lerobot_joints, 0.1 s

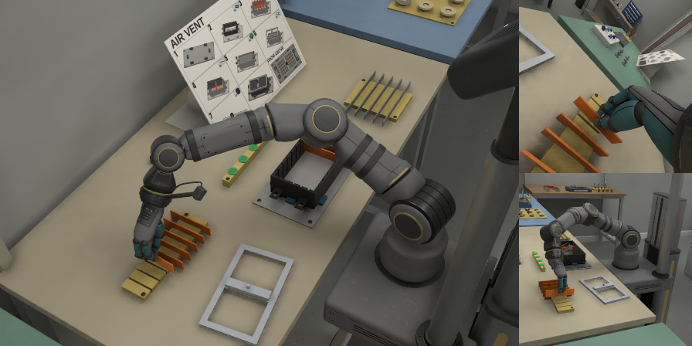R joints 11 60 68 67 -25 58 -52, 510 306 914, 0 0 -100, 0 100 0, 0, tips 13 34 105, 20 47 106, 5 45 106. Torso joints 474. Base. Camera -81 847 1922, 37 -60 -71, -86 -51 -2
{"j1.pos": 11.0, "j2.pos": 60.0, "j3.pos": 67.5, "j4.pos": 66.8, "j5.pos": -24.8, "j6.pos": 58.0, "j7.pos": -52.0, "grip.pos": 0, "thumb_x.pos": 12.8, "thumb_y.pos": 33.7, "thumb_z.pos": 105.1, "index_x.pos": 19.9, "index_y.pos": 46.6, "index_z.pos": 105.5, "middle_x.pos": 5.1, "middle_y.pos": 45.4, "middle_z.pos": 105.9, "t1.pos": 473.7, "forward.pos": 0.0, "left.pos": 0.0, "turn_left.pos": 0.0}

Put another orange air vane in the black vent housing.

{"j1.pos": 16.4, "j2.pos": 54.7, "j3.pos": 70.9, "j4.pos": 69.3, "j5.pos": -21.9, "j6.pos": 62.1, "j7.pos": -52.0, "grip.pos": 0, "thumb_x.pos": 13.5, "thumb_y.pos": 38.8, "thumb_z.pos": 103.7, "index_x.pos": 19.9, "index_y.pos": 44.2, "index_z.pos": 104.6, "middle_x.pos": 4.8, "middle_y.pos": 42.6, "middle_z.pos": 104.7, "t1.pos": 473.7, "forward.pos": 0.0, "left.pos": 0.0, "turn_left.pos": 0.0}
